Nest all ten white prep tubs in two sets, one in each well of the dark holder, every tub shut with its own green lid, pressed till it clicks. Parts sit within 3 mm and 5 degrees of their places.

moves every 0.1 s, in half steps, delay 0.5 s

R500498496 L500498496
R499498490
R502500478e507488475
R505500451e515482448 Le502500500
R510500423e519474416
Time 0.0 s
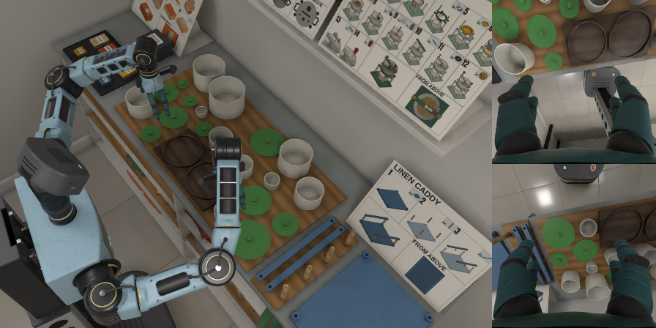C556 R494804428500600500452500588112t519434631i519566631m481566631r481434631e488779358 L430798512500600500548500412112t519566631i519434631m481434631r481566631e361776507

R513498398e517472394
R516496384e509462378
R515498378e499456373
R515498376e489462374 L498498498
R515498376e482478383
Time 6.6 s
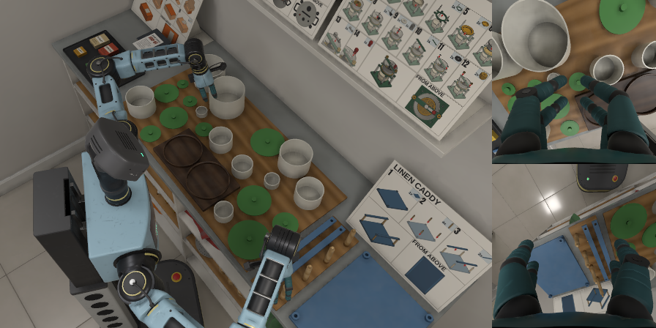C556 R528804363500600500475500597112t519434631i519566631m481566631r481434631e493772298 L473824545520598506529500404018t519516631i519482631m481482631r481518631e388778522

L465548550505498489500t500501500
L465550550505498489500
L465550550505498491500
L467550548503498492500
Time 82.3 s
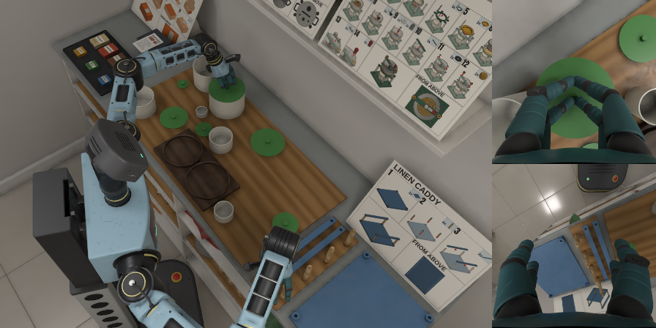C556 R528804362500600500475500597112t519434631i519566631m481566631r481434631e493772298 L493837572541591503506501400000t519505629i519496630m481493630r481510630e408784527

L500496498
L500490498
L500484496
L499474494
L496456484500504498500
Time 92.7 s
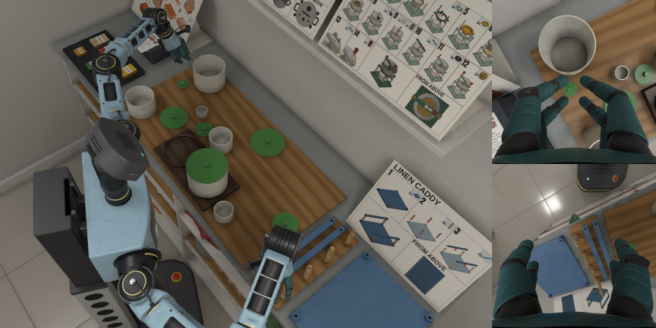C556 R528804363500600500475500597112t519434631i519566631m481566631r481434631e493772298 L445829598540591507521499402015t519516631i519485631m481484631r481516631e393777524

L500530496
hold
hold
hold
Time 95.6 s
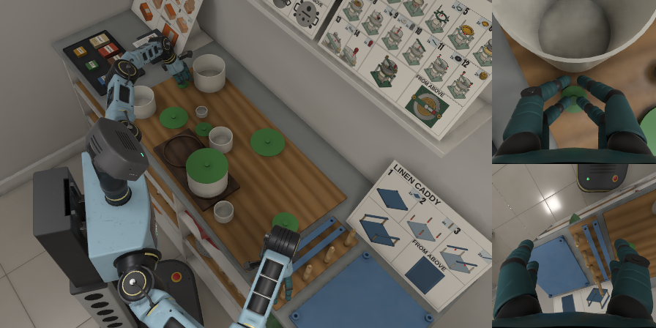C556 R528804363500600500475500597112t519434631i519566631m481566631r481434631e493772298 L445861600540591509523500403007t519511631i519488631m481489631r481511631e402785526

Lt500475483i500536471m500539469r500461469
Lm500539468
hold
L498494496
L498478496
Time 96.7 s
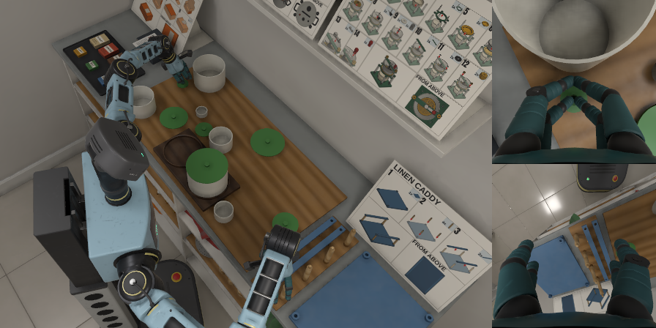C556 R528804363500600500475500597112t519434631i519566631m481566631r481434631e493772298 L445859600539591509523500403000t519504629i519495630m481494632r481507631e401785526

L532456442
L544492419
L552522404
L556542398
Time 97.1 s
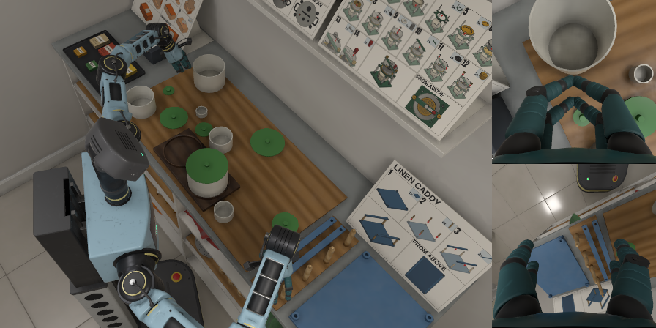C556 R528804363500600500475500597112t519434631i519566631m481566631r481434631e493772298 L445842599539591510523500403000t519504629i519495630m481495631r481505631e395779524

L556552398
L554556398
L550558402
L545558413
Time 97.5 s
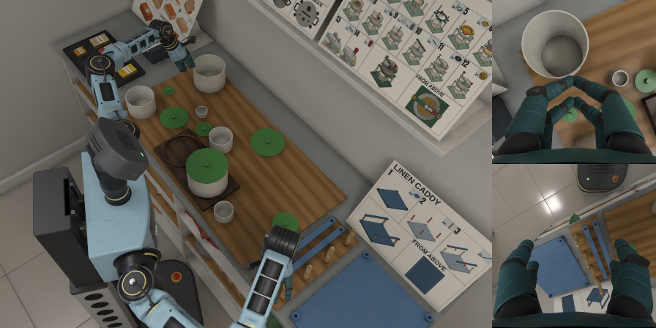C556 R528804363500600500475500597112t519434631i519566631m481566631r481434631e493772298 L451835589539591510523501403000t519504629i519495630m481495631r481505631e387776522

L537552430
L523544455
L511530475
hold
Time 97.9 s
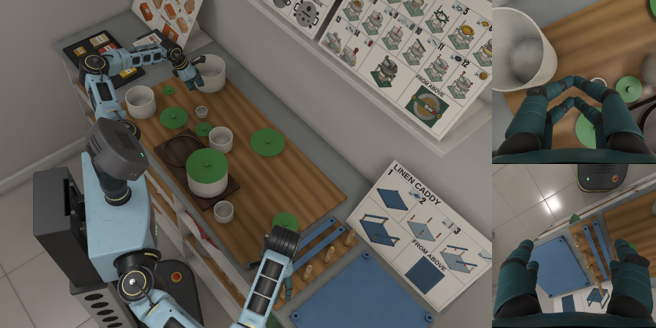C556 R528804363500600500475500597112t519434631i519566631m481566631r481434631e493772298 L461844572539591510523501403000t519504629i519495630m481495631r481505631e383773519

hold
L498500498
hold
hold
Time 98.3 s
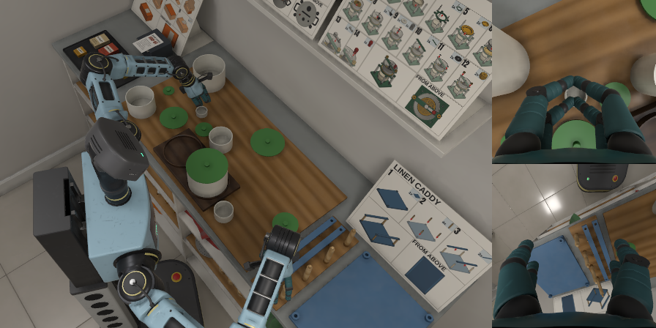C556 R528804363500600500475500597112t519434631i519566631m481566631r481434631e493772298 L468853561539591510523500403000t519504629i519495630m481495631r481505631e384773520

hold
hold
L498498500
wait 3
L492484503t500480487i500532476m500533475r500468475
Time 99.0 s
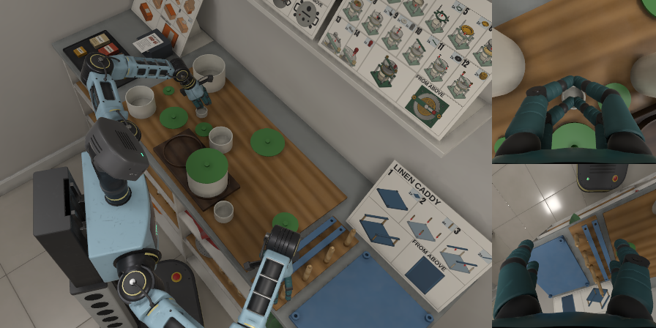C556 R528804363500600500475500597112t519434631i519566631m481566631r481434631e493772298 L468854560540591509523500403000t519504629i519495630m481495631r481505631e385773520

L483470510500498500500t500491494i500518488m500517488r500483488
L459466530500496500500t500506500i500498498m500497498r500503498
L433474549500496500500t500511502i500490501m500489501r500510501e470500485
L411486568500494500500m500490501r500510501e470504485
L399498577500494500500i500492502
L396506581500492500500
L394512582500492500500
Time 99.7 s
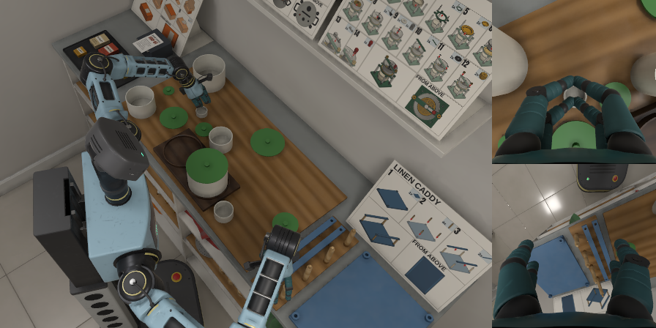C556 R528804363500600500475500597112t519434631i519566631m481566631r481434631e493772298 L467852561539591510523500403000t519505629i519495630m481495631r481505631e384773520

L399520577500492500500
L409526568502494502500i500499500
L431528551502496502500
L455526531
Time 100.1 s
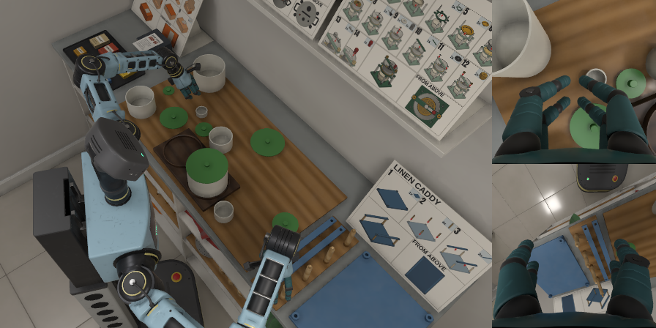C556 R528804363500600500475500597112t519434631i519566631m481566631r481434631e493772298 L453849572539591511526500404012t519515631i519487631m481486631r481514631e379773517

L479518514
hold
L498500498502498500500
hold
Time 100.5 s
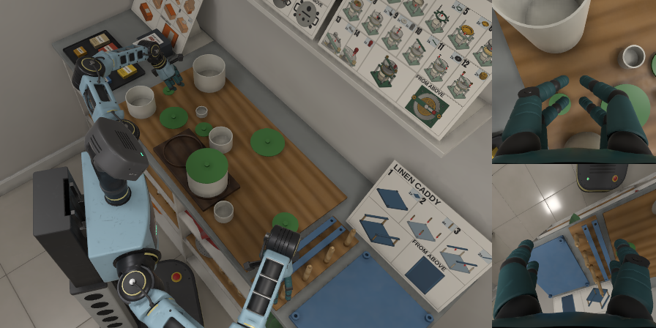C556 R528804363500600500475500597112t519434631i519566631m481566631r481434631e493772298 L436853586539591512531499405014t519516631i519485631m481485631r481516631e379775517

hold
L500506498
L500516498
L500522498
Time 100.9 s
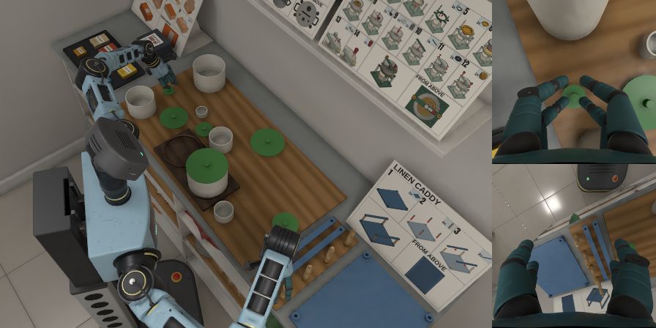C556 R528804363500600500475500597112t519434631i519566631m481566631r481434631e493772298 L431857590539591512531500405015t519516631i519484631m481485631r481516631e381777518

L498520498
L498514498
L498510498
hold
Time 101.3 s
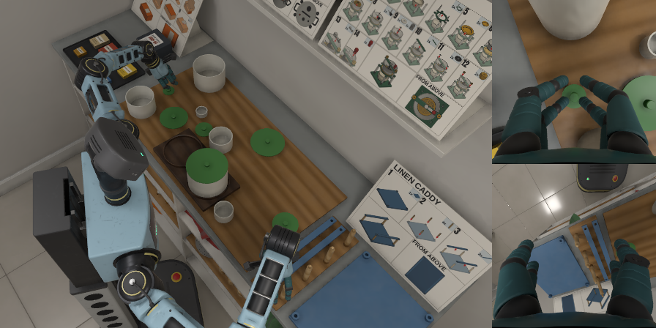C556 R528804363500600500475500597112t519434631i519566631m481566631r481434631e493772298 L430857590539591513532500405015t519516631i519484631m481485631r481516631e380777518

hold
hold
Lt500494500i500505500m500505500r500496500
hold
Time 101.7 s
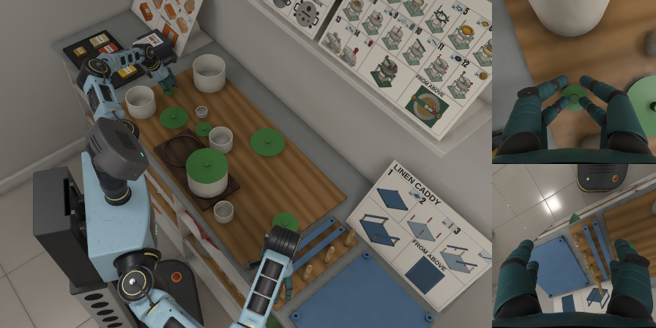C556 R528804363500600500475500597112t519434631i519566631m481566631r481434631e493772298 L430861590539591513532500405015t519516631i519484631m481485631r481516631e381778519

Lt500494500i500505500r500496500
Lt500494500i500505500m500505500r500496500
Lt500494500i500505500m500505500r500495500
Li500505500m500500499r500501500
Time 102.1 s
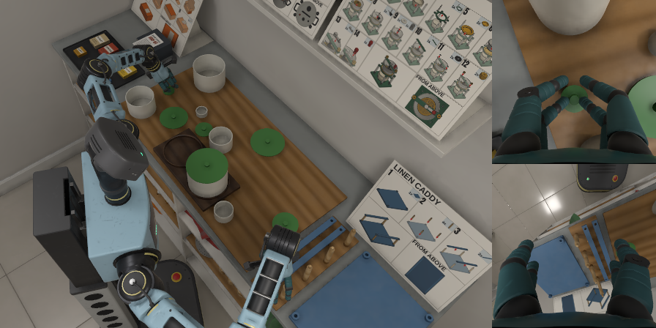C556 R528804363500600500475500597112t519434631i519566631m481566631r481434631e493772298 L430862590539591513532500405015t519515631i519484631m481485631r481516631e382778519

Lt500497498i500504498m500505498r500496498
Lt500488494i500518491m500518492r500482492
Lt500479487i500530480m500530482r500469482
Lt500474482i500538471m500537472r500463473
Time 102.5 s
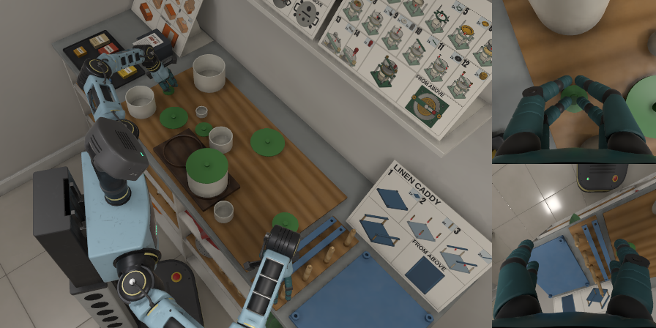C556 R528804363500600500475500597112t519434631i519566631m481566631r481434631e493772298 L430861590539591513532500405001t519507632i519490631m481490631r481512631e382778519

Lr500463472
Li500537471
L500498498
L502488496
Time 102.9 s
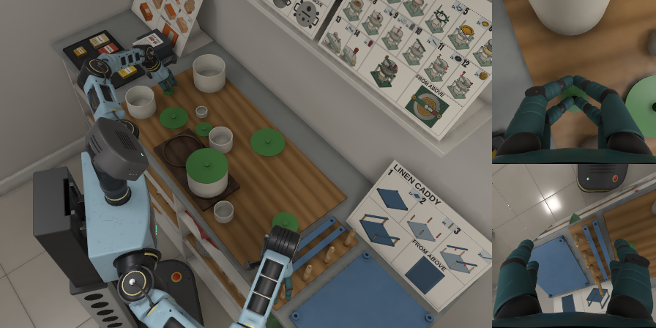C556 R528804363500600500475500597112t519434631i519566631m481566631r481434631e493772298 L430861590539591513532500405000t519504631i519493631m481492630r481509630e382778519

L507472491
L524454477
L540444464
L563448447
L578460436e489480491
L587474429
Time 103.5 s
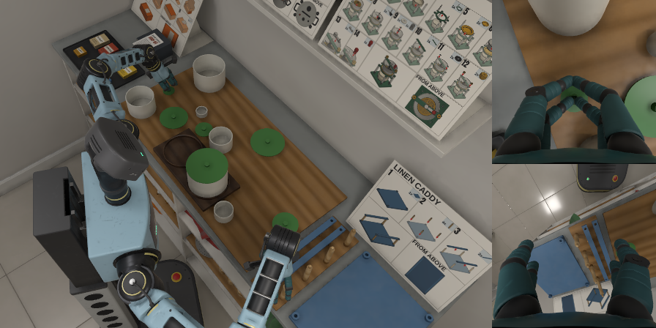C556 R528804363500600500475500597112t519434631i519566631m481566631r481434631e493772298 L431861590539591513532500405000t519503630i519494631m481492631r481509630e382778519

L591486426
L591492424
L591498424
L583508429
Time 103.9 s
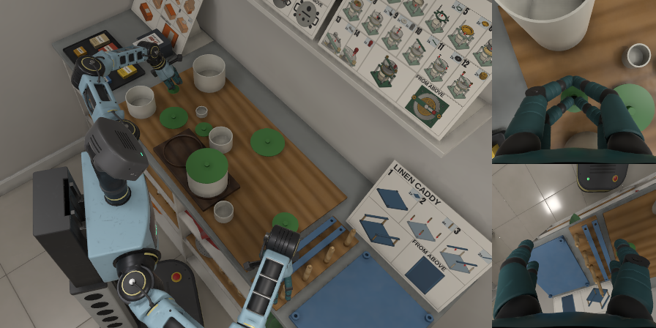C556 R528804363500600500475500597112t519434631i519566631m481566631r481434631e493772298 L439852584538591514532501405000t519503630i519494631m481492631r481509630e378774517

L572516440
L550522457
L529522473
L511516487
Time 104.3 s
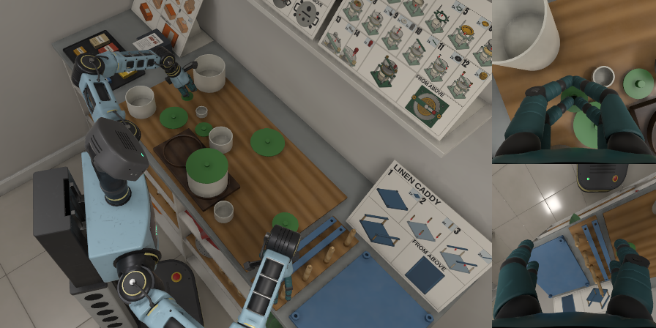C556 R528804363500600500475500597112t519434631i519566631m481566631r481434631e493772298 L455850571538591514532501405000t519503630i519494631m481492631r481509630e379771517

hold
hold
hold
L500500500
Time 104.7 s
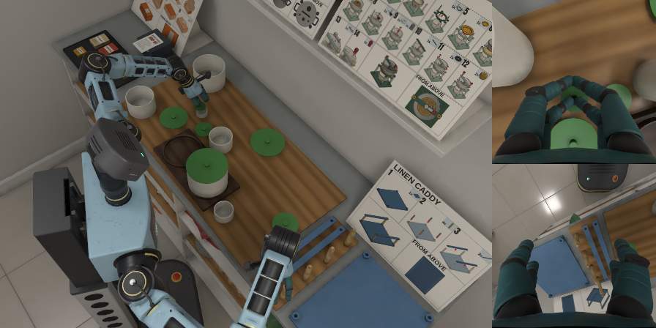C556 R528804363500600500475500597112t519434631i519566631m481566631r481434631e493772298 L466853562538591513532500405000t519503630i519494631m481492631r481509630e384772519

L502504500
L500510500
L500514500
L498514500
L500512498
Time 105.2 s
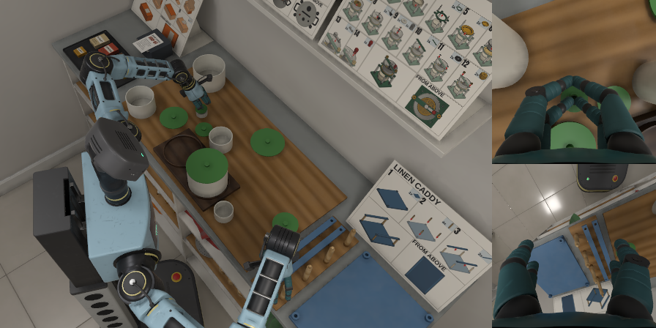C556 R528804363500600500475500597112t519434631i519566631m481566631r481434631e493772298 L467855561539591513532500405000t519503630i519494631m481492631r481509630e385772520

L500510498
L500512498
hold
hold
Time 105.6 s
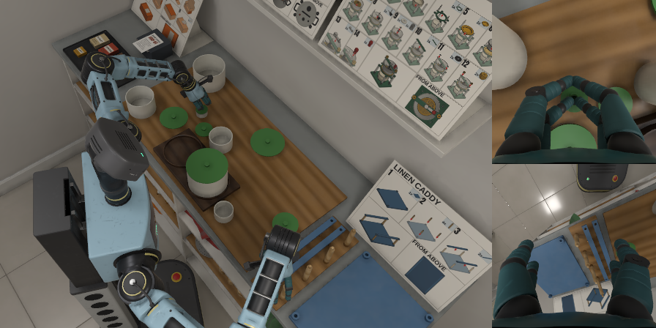C556 R528804363500600500475500597112t519434631i519566631m481566631r481434631e493772298 L468856561539591513532500405000t519503630i519494631m481492631r481509630e386773521

hold
L500504498
L500496498
L500482496
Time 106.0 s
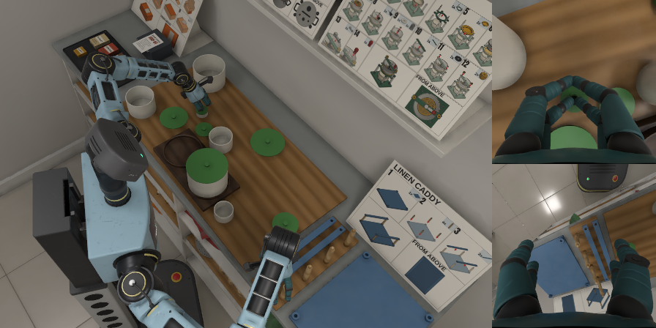C556 R528804362500600500475500597112t519434631i519566631m481566631r481434631e493772298 L468857561539591514532501405000t519503630i519494631m481492631r481509630e386773521

L505464489
L515444466e483494492
L530432443
L542430417500498500500
L548432404
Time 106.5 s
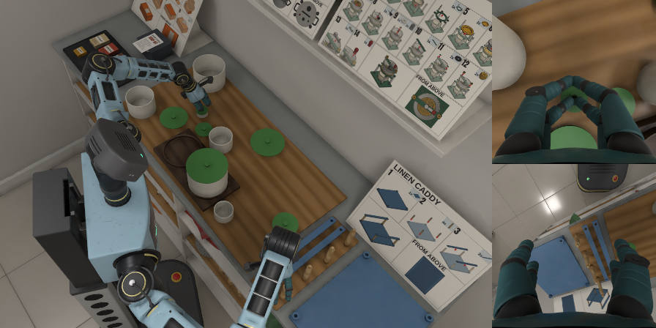C556 R528804362500600500475500597112t519434631i519566631m481566631r481434631e493772298 L468857561538591514532501405000t519503630i519494631m481493631r481509630e386773521

L549438396
L549440394498498500500
L545442391
L543442389500498500500
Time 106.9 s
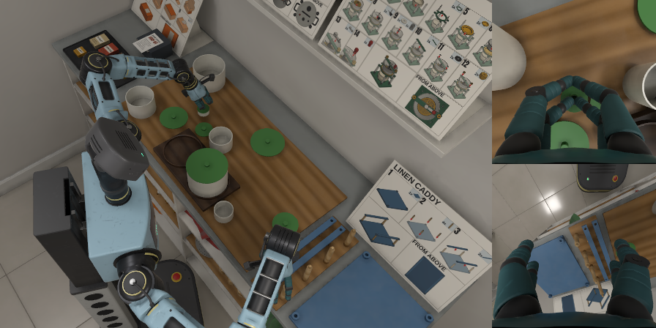C556 R528804363500600500475500597112t519434631i519566631m481566631r481434631e493772298 L470850556539591513532500405000t519503630i519494631m481492631r481509630e384772520

L540444385500498500500
L536444386
L534446384498498500500
L530448384
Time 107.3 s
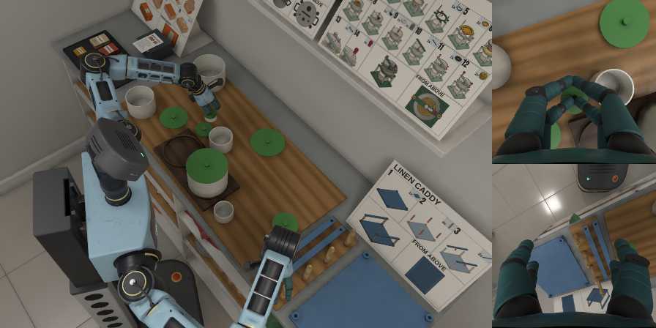C556 R528804363500600500475500597112t519434631i519566631m481566631r481434631e493772298 L479838540538591514533500406000t519503630i519494631m481493631r481509630e384771520

L528454380498498500500
L525460379500498500500
L521470375500498498500
L517478372500498498500e627542501
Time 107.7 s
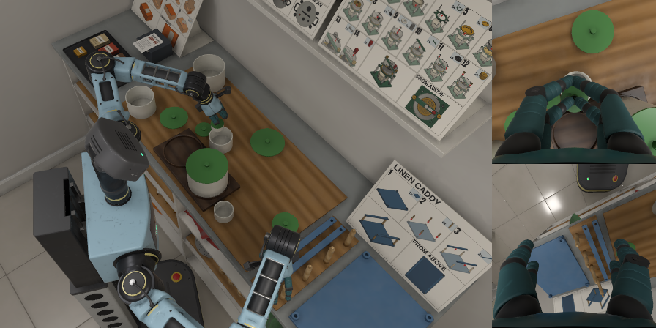C556 R528804362500600500475500597112t519434631i519566631m481566631r481434631e493772298 L486829520538591515535501406000t519503630i519494631m481493631r481509630e390773522

L512484370500498500500e639536487
L510486368500498500500e648532474
L506490369498498500500e647526460
L501496371498498500500e636504452
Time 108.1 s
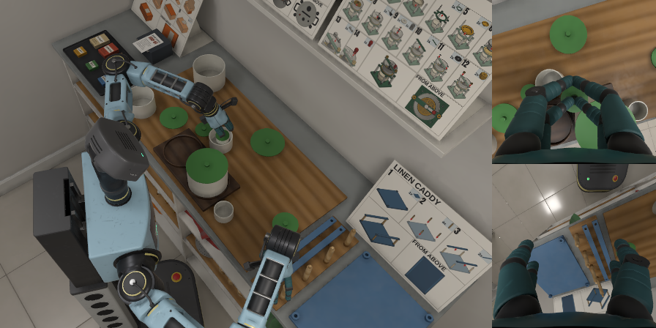C556 R528804362500600500475500597112t519434631i519566631m481566631r481434631e493772298 L492820500537592515536500407000t519503630i519494631m481493631r481509630e404780526

L498518384e612484452
L495544398500498500500e590472454
L493576416e566496461
L491596433e549524465
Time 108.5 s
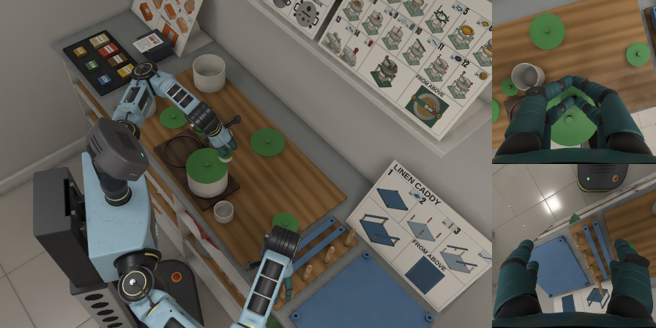C556 R528804362500600500475500597112t519434631i519566631m481566631r481434631e493772298 L495817477538591516538501407000t519503630i519494631m481493631r481509630e427787525

L493608448498500500500e533548468
L492606463e520550476
L494586477
L495560488498500500500
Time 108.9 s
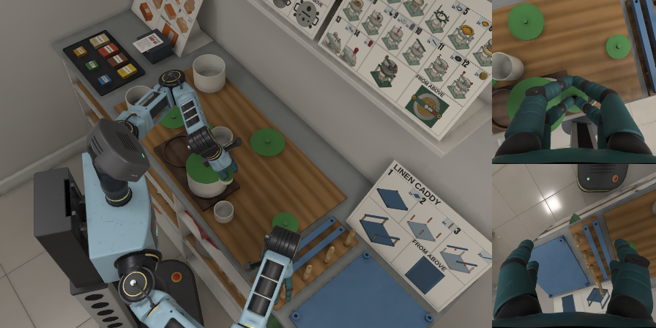C556 R528804362500600500475500597112t519434631i519566631m481566631r481434631e493772298 L495819456537591517539501408000t519503630i519494631m481493631r481509630e448786517

L496532496
L496514500
hold
hold
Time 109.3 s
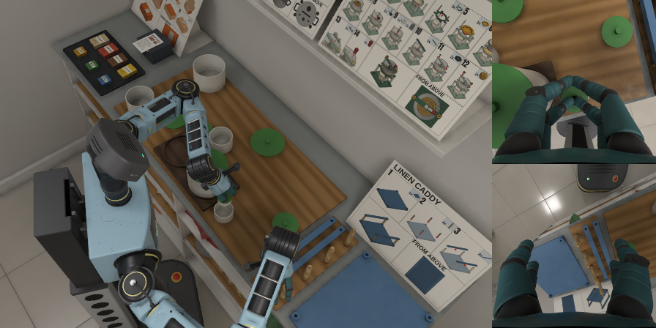C556 R528804362500600500475500597112t519434631i519566631m481566631r481434631e493772298 L494837446537591517540501408000t519503630i519494631m481493630r481509630e456792510

hold
hold
hold
L498500502
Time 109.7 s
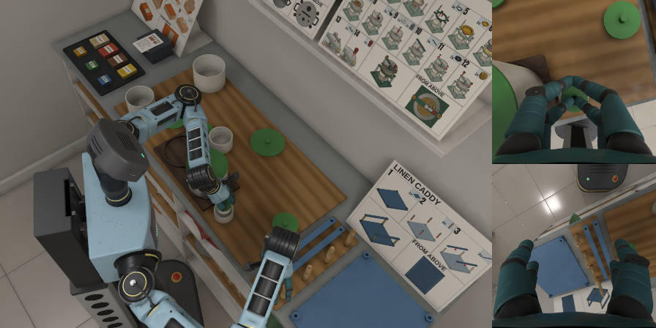C556 R528804362500600500475500597112t519434631i519566631m481566631r481434631e493772298 L494845444537591517540501408000t519503630i519494631m481493631r481509630e456795509

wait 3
L496510500m500537471
L494524503
L496540502
L496550502
